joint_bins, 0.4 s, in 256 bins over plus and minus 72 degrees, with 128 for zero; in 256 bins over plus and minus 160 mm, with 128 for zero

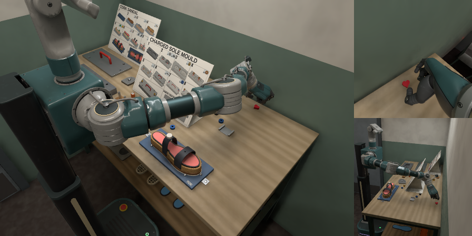R joints 91 28 -113 56 60 -58 112, 779 -252 64, 30 17 -94, 49 -87 0, 31, tips 17 15 109, 16 77 109, 6 44 74, -9 40 66, -21 39 59. Torso joints 679. Base. Camera -135 -616 772, 52 52 -68, 70 -71 -1

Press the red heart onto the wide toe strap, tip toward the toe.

120 125 129 121 123 134 131 64 127 130 129 127 127 129 128 127 128 127 128 128 128 128 127 128 128 128 128
